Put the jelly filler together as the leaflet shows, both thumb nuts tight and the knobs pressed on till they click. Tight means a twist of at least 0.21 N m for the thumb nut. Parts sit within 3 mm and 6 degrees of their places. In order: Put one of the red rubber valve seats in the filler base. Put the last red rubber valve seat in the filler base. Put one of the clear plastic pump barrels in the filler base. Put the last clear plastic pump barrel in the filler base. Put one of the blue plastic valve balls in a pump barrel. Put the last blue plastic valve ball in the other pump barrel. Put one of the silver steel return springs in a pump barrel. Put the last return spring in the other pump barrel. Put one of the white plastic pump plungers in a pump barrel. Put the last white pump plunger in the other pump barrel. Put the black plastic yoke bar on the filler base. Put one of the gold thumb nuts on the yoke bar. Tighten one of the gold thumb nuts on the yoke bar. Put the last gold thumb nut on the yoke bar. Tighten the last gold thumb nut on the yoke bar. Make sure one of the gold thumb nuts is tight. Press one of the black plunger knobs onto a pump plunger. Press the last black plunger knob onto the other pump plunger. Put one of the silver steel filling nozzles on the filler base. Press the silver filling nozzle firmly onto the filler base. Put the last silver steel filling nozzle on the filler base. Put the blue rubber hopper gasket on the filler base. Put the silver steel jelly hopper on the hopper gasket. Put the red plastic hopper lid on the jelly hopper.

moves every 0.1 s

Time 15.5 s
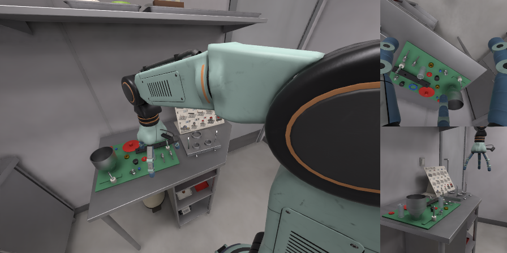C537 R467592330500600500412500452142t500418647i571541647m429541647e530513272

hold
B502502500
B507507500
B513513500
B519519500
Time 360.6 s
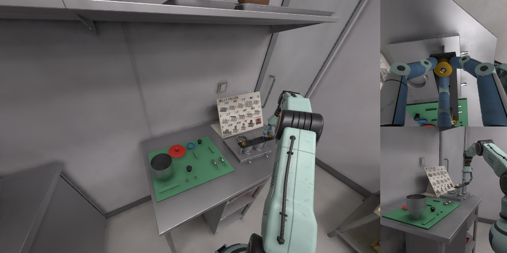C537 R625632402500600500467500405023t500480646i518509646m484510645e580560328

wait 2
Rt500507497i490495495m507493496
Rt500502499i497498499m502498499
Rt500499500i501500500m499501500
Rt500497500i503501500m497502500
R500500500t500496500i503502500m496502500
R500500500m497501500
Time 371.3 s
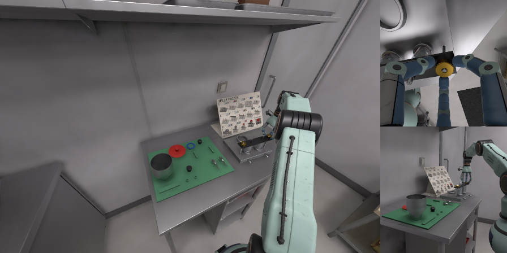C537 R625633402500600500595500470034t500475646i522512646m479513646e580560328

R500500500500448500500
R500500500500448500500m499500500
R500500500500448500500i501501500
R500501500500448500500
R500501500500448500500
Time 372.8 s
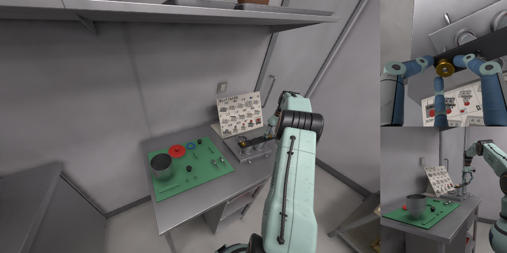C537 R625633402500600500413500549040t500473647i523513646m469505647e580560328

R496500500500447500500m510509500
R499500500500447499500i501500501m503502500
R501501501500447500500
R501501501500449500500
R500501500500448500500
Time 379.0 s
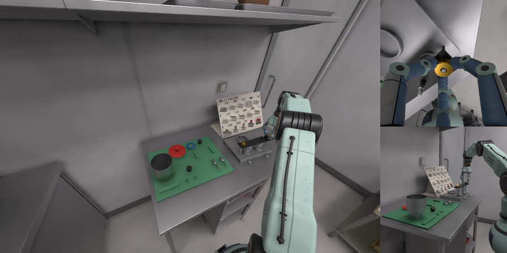C537 R625633402500600500552500415024t500481645i518509645m482509645e580561328

R499499500500544500500t501509496i490493495m507493496
R500499500500543500500t501511495i489492494m508492495
R500499500500543500500t501509496i491493495m505493496
R500499500500540500500t501508496i492494496m504495497
R500499500500526500500t501507497i493495497m503495498
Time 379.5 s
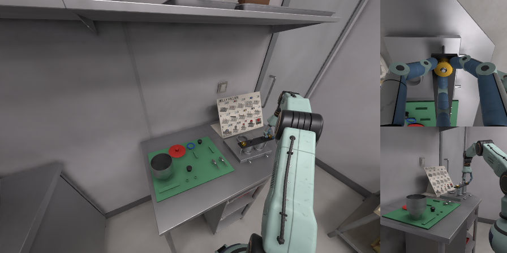C537 R625633402500600500475500403024t500480645i518509645m481509645e580560328

hold
hold
hold
Rt501507497m504499498
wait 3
Rt500504498i496497498m502500499
Rt500499500i500499500m500500501
Rt500498500i502501500m498501500
Rt500498500i502501500m498501500
R500499500i502501500
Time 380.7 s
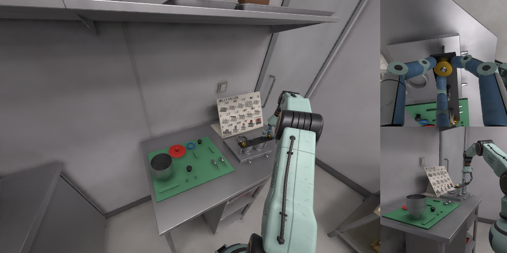C537 R625633402500600500467500405029t500478645i520511646m479508644e580560328

Rt500499500
R500499500500496500500t500499500i502501500m501500500
R500498500500489500500t500497500i502501500m500503501
R500497500500476500500t500497501i502502501m499504502
R500498500500460500500t500497501m499504502
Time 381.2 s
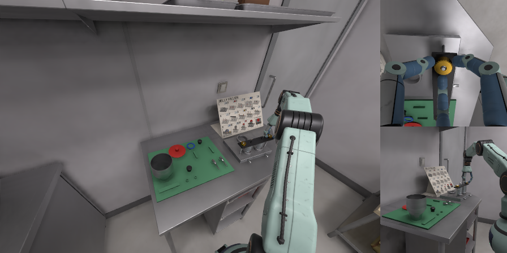C537 R625631402500600500494500400034t500475646i522512646m478511646e580560328

R500500500500450500500m499503501
R500500500500447500500
R500500500500446500500
R500500500500446500500
R500500500500447500500
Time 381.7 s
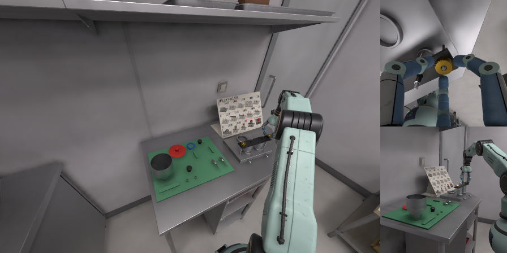C537 R625632402500600500580500441036t500474646i523513647m478513646e580560328

R500500500500447500500
R500500500500447500500
R500500500500447501500
R500500500500447501500
R500500500500447500500
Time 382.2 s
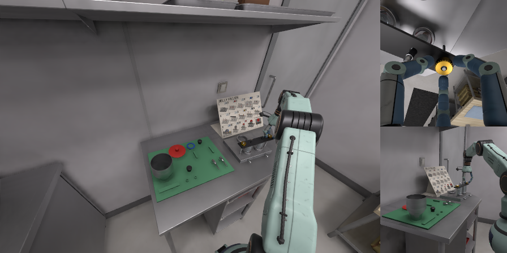C537 R625632402500600500593500537036t500474646i523513647m478513646e580560328

R500500500500448500500
R499500500500448500500
R500500499500447500500
R500500499500447500500
R500501500500448500500
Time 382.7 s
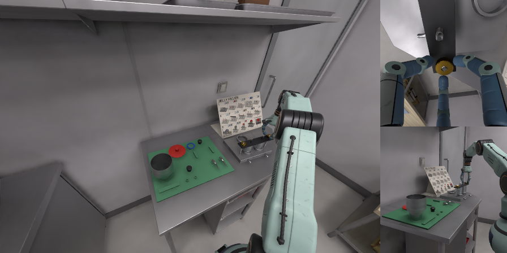C537 R625632401500600500520500598036t500474646i523513647m478513646e580560328

R500500500500448500500
R500500500500447500500
R500500500500447500500
R500500500500447500500
R500500500500447500500
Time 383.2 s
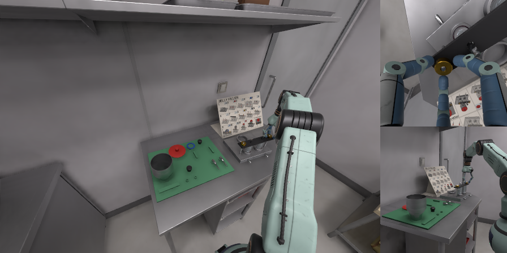C537 R625632401500600500428500570036t500474646i523513647m478513646e580560328

R501500500500447500500
R501500500500447500500
R500500500500447499500
R500500500500446499500
R500500500500447500500
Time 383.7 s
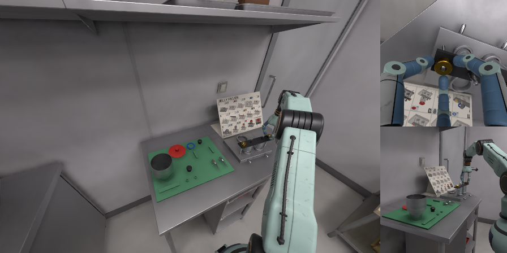C537 R625631402500600500403500477036t500474646i523513647m478513646e580559328

R500500500500447500500
R500501500500455500500
R499501500500468500500
R500502500500482500500
R500501500500493500500
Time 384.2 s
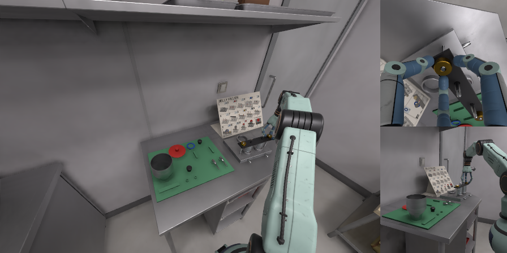C537 R625632402500600500434500425036t500474646i523513647m478513646e580560328

hold
hold
Rt500504500i495497500m504498500
hold
Rt500504500
Rt500501500m501500500
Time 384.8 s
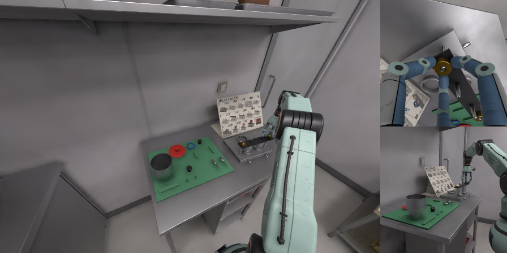C537 R625632402500600500434500425027t500478646i518510647m481511646e580560328

Rt500504498i495497497m504497498
Rt500508496i489494494m510494495
Rt500506498i492495496m507496497
Rt500507497i492495496m508496496
R500499500500508500500t500508497i490494495m510495495
R500499500500523500500i489494495m511494495
R500499500500533500500t500508497
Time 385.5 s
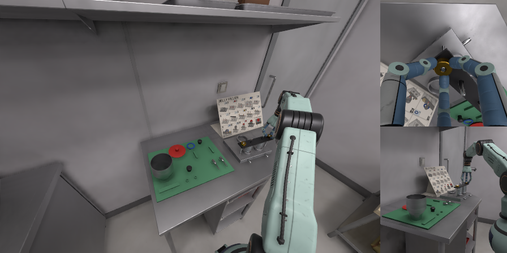C537 R625632401500600500419500441024t500479645i517509646m483511645e580560328

R500499500500536500500m510493495
R500499500500536500500
R500500500500536500500
R500500500500528500500
R500499500500514500500
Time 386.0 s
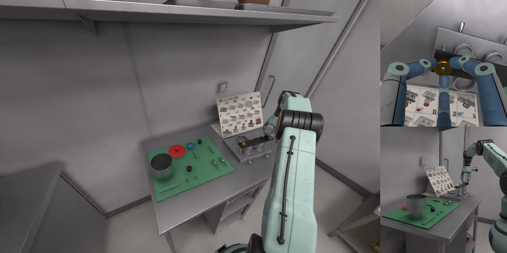C537 R625632402500600500400500496024t500480645i517509646m483511645e580560328

Rt500508497i487495494m510491495
hold
Rm510491494
R500500500500508500500
R500500500500522500500
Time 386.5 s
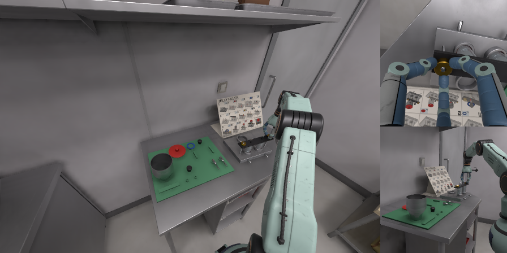C537 R625632402500600500400500506023t500479646i517509646m483510645e580560328

R500499499500533500500i488496495m510492495
R500499499500536500500
R500500499500536500500
R501500500500536500500
R501499500500528500500t500508496i488495494m512491493
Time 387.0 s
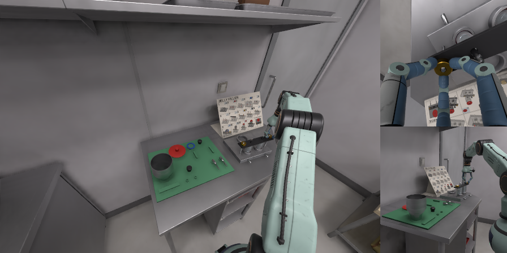C537 R625632401500600500425500566024t500480646i516510646m483510646e580559328

R500499499500514500500t500510495i486493492m513490492
Rt500511495i484492491m515489491
Rt500511495i483492491m516489490
hold
R501499500500508500500
R501499500500523500500
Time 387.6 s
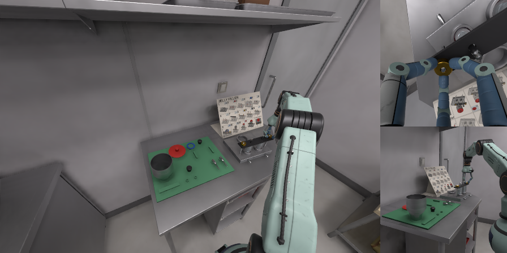C537 R625632401500600500433500574023t500480645i516509646m483510645e580560328

R501499499500533500500
R500499499500536500500
R501499499500537500500
R501499499500536500500
R501499499500528500500
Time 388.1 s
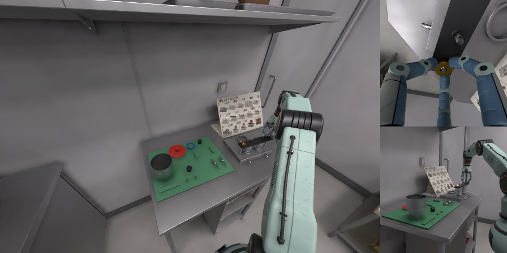C537 R625632401500600500491500600023t500481645i517508646m484512645e580560328

R500499499500514500500i481495491m514486491
hold
hold
R501499499500515500500i480497491m513485491
R501499499500531500500
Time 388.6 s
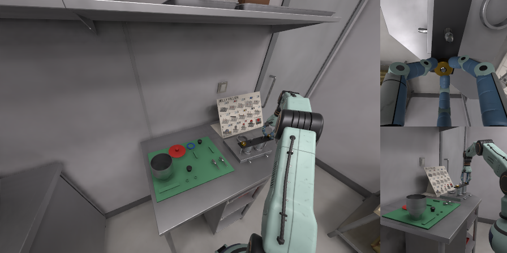C537 R625632402500600500512500599023t500481645i517508646m484512645e580560328

R501500499500537500500
R500500499500537500500
R500499499500537500500
R500500499500535500500
R500500498500522500500i480498490m513484490
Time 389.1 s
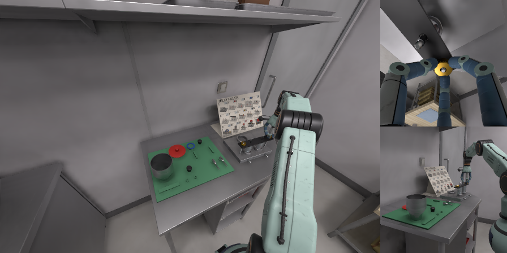C537 R625632402500600500571500570023t500481645i517508646m484512645e580560328

hold
Ri479500491m512482491
hold
Rt500513494i475498488m515480488
Rt500519490i468494481m522476481
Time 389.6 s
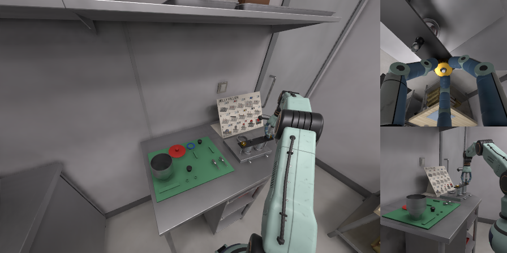C537 R625632402500600500575500566022t500481645i517508645m484512645e580560328

R500499498499502500500i467493480m523476479
R501499498500511500500t500519489m524475479
R501499498500518500500i467494480
R500499498500513500500
hold
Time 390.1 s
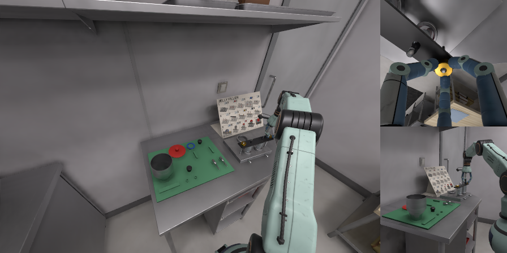C537 R625633402500600500585500552021t500482644i517508645m484512645e580560328

hold
R501499498500511500500
R501499498500519500500t501518490i466496480m523474479
R500499498499514500500
hold
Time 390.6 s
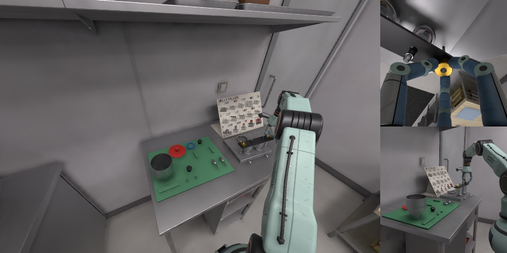C537 R625633402500600500593500536022t500482645i517508645m484512645e580560328

R500499498500502500500
hold
hold
R501499498500510501500t501518490i466497480m522473479
R501499498500518501500
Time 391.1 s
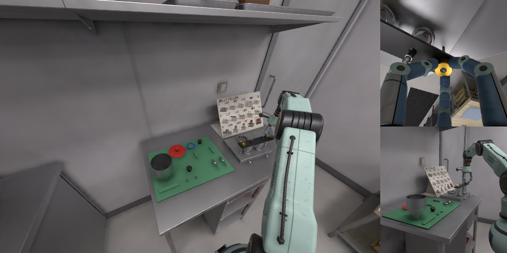C537 R625633402500600500596500527022t500482645i516508645m484512645e580560328

R500499498500514500500t501518490m523472478
R500499498499506500500
hold
hold
R500499497500511500500t501519490i466498480m522473479
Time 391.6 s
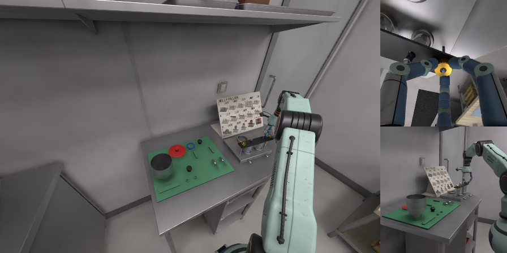C537 R625633402500600500598500518022t500482645i516509645m484512645e580561328

R500499498500519500500
R500499498500514500500t501519490m523472477
R499499498500506500500t501520489i472491482m521472478
Rt501522488i495487496m519473480
Rt501522488i499481495m521479482
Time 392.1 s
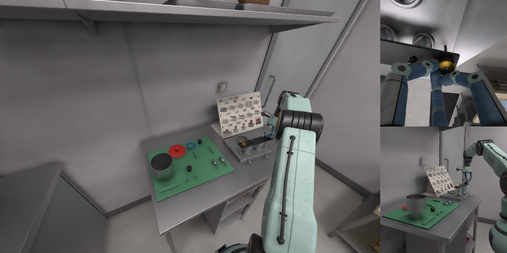C537 R624632401500600500600500501011t500485643i490507632m492489635e580560328

Rt501515492i500493499m513497493
Rt500503499i498501499m498504503
Rt500496501i500504500m491508506
Rt500494500i502505500m490509506
Rt500493500i504506501m490509505
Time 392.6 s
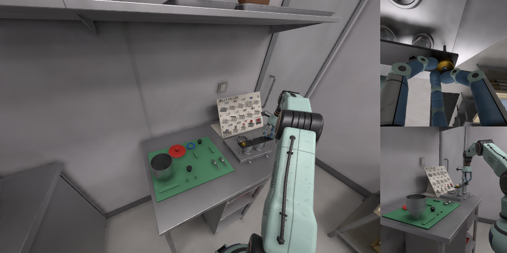C537 R625632402500600500600500501016t500480645i492508633m484493639e580560328

Rt500466505i512495509m508511503
Rt500471505i510493504m517506495
Rt500473503i501489502m519501495
Rt500486499i502494502m513502497
Rt500493499i500494502m512502497
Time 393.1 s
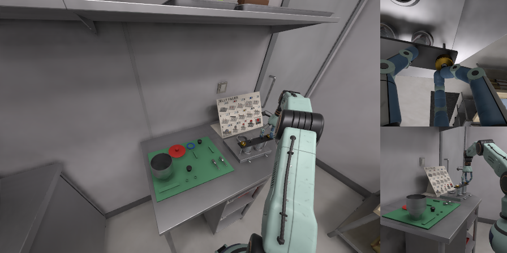C537 R625632401500600500600500501033t500445649i498504638m486499643e580560328

Rt500498499i500495500m513501495
Rt500502500i499494499m515501494
Rt500503500i498493498m516500493
Rt500504500i497493497m517500492
Rt500504500m518499492
Rt500504500i496492496m519499491
Rt500503500i495492495m519498490
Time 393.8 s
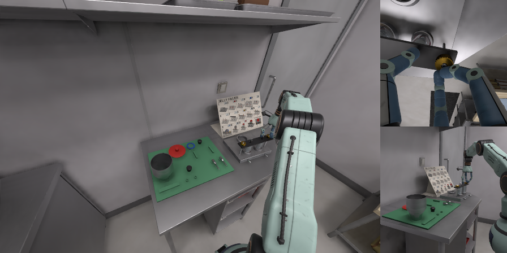C537 R625631401500600499600500501029t500450649i497503638m487498643e580560328

Rt500503499i494492494m520498489
Rt500503500i493492494m521498489
Rt500503500i493491493m521497488
Rt500503500i492491493m522497487
Rt500504499i492491492m523496486
Rt500504500i491491492m524496486
Rt500506499i528513509m498512504
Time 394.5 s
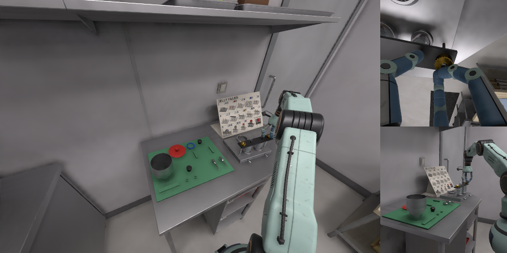C537 R626632401500600499600500501024t500457648i496501637m487497642e580560328

Rt500515498
R497500504t500508498i517506509m501510503
R499500504t500511499i525510508m486512503
R500495503i524509507m486512501
R499489501500499500500i527510506m486512501
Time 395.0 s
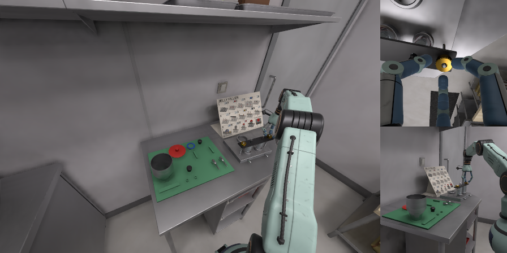C537 R625629402500600500600500501040t500471646i523515647m476514647e580560328

R498482500500494500500i515505503m496504500
R497478500500490500500i499499500m501499500
R498485500500492500500i493497499m504496500
Ri492497499
hold
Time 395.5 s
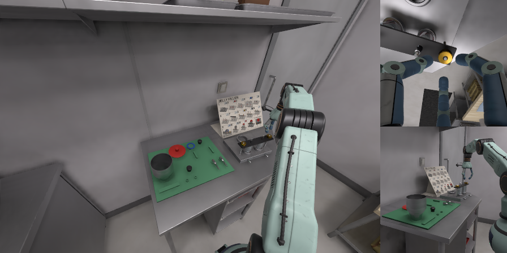C537 R624622402500600500599500512041t500472647i526515647m476514647e579558327

R500500500
R499500500500499500500t500501500m501499500
R494499498500493500500i499499500
R489499496500487500500
R487499495500483500500
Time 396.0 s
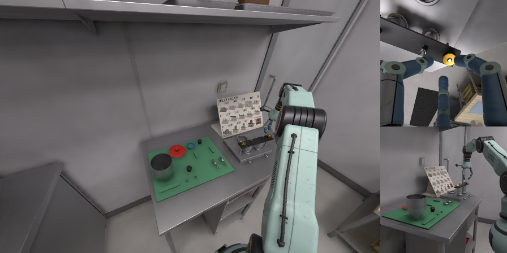C537 R621622401500600500597500525038t500473647i524514647m477513647e578555326

R487499495500482500500
R487499495500483500500
R487499495500484500500
R487499495500483500500
R487499495499482501500
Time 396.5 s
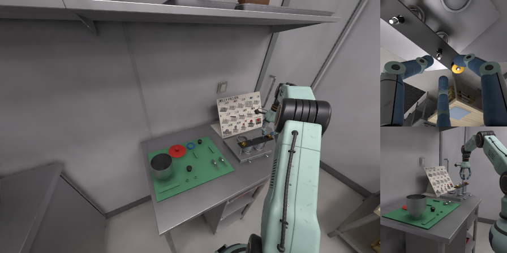C537 R614622398500600500584500555038t500473647i524513647m477513647e572548323

R487499496500483501500
R487499496500483500500
R487498495500483500500
R487499495500483500500
R487499495500483500500
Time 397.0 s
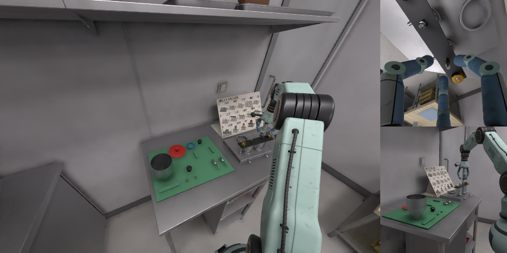C537 R607621395500600500562500579038t500473647i524513647m477513647e568542320

R487499495500483500500
R487499495500483500500
R486500495499482500500
R487501495499481500500
R487501495500481500500
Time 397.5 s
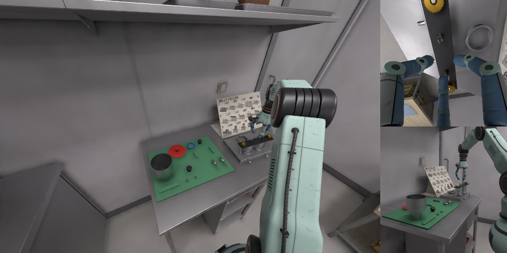C537 R599621393500600500531500595038t500473647i524513647m477513647e563538317

R487500495500482500500
R486501495500482500500
R486501495500481500500
R487500495500481500500
R487500495500482500500
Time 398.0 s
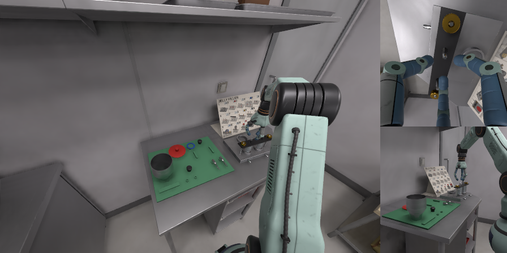C537 R592621390501600500496500600038t500473647i524513647m477513647e559534314

R487500495499482501500
R486501495499481501500
R486501495500481500500
R486500495500482500500
R487501495500482500500
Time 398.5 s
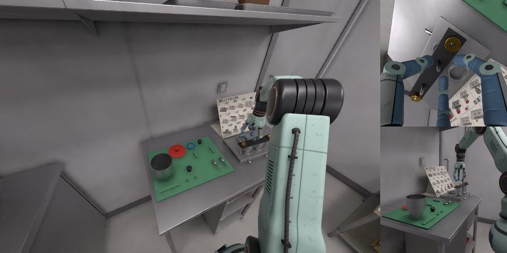C537 R585622387500600500462500593038t500473647i524513647m477513647e555531311

R487501495500482500500
R487501495500482500500
R490503497500483500500
R494506499500485500500
R496508499500485500500
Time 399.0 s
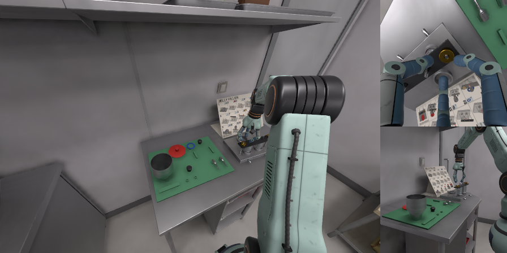C537 R579624386500600500435500576038t500473647i524513647m477513647e552529309

R496508499500485500500
R496508499500486500500
R497508498500487500500
R498508499500492500500
R499507500
